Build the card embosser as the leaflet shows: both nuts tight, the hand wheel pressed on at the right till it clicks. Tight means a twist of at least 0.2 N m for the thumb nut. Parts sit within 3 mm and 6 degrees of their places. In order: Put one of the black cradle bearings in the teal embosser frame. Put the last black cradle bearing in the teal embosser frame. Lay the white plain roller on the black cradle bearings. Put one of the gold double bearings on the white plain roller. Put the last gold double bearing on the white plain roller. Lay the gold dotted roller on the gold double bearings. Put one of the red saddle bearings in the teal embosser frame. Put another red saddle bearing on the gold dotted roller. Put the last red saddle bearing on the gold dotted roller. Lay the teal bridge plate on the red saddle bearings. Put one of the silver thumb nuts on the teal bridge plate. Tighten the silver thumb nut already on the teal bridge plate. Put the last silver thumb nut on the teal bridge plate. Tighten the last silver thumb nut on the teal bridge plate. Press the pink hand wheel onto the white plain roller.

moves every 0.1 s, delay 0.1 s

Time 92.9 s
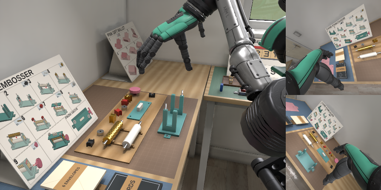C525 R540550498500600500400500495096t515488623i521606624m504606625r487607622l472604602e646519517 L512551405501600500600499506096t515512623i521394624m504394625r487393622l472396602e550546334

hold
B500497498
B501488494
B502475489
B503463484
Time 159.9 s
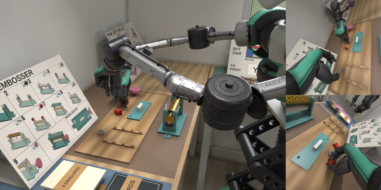C525 R479626517501600499474500403013t515533624i523562625m506561625r490540561l480539555e562562548 L474593453500600499541499409040t515481624i523426625m506426625r490460566l479461560e542560374

R506463498i498487495r500500497l500500498
R513461496500501500500m499486493l500500498
R525464491t502525490r500501497l500500498
R536470487500501500500e528484533
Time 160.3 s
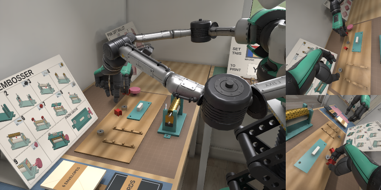C525 R484611515500600500473500404013t515533624i523562625m506561625r491540558l479540553e568556556 L474593453500600499541499409040t515481624i523426625m506426625r490460566l479461560e542560374

R544474483500501500500e532485533
R547476482500501500500r499501499l500501499e532486529
R548478481500501500500
R549479481
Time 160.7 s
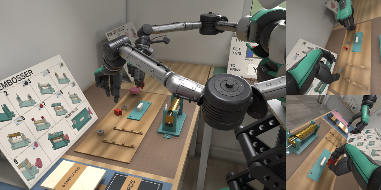C525 R499603509499600500472500404013t515533624i523562625m506560625r490541557l479540552e577552566 L474593453500600499541499409040t515481624i523426625m506426625r490460566l479461560e542560375

R549481481499502499500r500502499l500501499
R550484481
R550490481
R550496481500501500500e529496513
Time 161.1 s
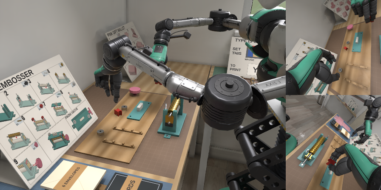C525 R519596501499600500470500405013t515533624i523562625m506560625r490543556l478542551e590549574 L474593453500600500541499409040t515481624i523426625m506426625r490460566l479461560e542560374

R544503484e523497509 L500500500
R534506487500501500500 Le500497498
R519506493
hold
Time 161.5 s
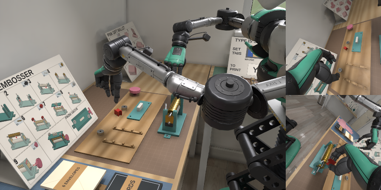C525 R536597495498600500469500405013t515533624i523562625m506560625r490543556l478542551e600548578 L474593453500600499541499409040t515481624i523426625m506426625r490460566l479461560e542559374

hold
Rt501526490
R500500500
R500501500499498499500
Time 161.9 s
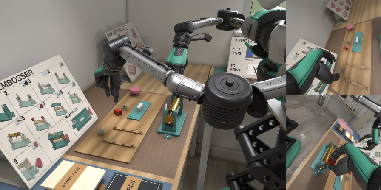C525 R536597495499600500469500405013t515533624i523561625m506561625r490543556l478542551e600548578 L474593453500600499541499409040t515481624i523426625m506426625r490460566l479461560e542559374

R500501500496494497500
R500507500496493497500
R500518501
R500524500
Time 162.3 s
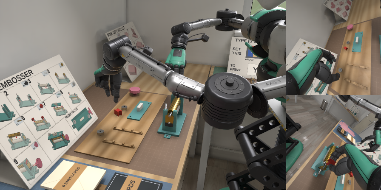C525 R536601495502600496475497403013t514533624i523561625m506561625r490543556l478542551e599550577 L474593453500600499541499409040t515481624i523426625m506426625r490460566l479461560e542559374

R500521500
R500515500
R500513500
R500510500
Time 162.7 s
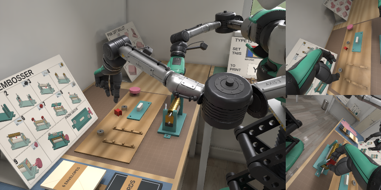C525 R536607495502600496475497403013t514533624i523561625m506561625r490543556l478542551e599551577 L474593453500600499541499409040t515481624i523426625m506426625r490460566l479461560e542559374

R500506500
hold
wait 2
R500499500t501514496i500494498m500493497
R500498500t501500500i500499500m500499500
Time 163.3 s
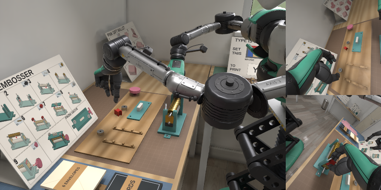C525 R535609495502600496475497403013t514533624i523561625m506560625r490543556l478542551e599552577 L474593453500600499541499409040t515481624i523426625m506426625r490460566l479461560e542559374

Rt500499500i500501500m500501500
R500495500t500499500i499502500m500502500
R500481501t499499500i500502500m500502500
R497467501500501500500t499498500i500503500m500503500
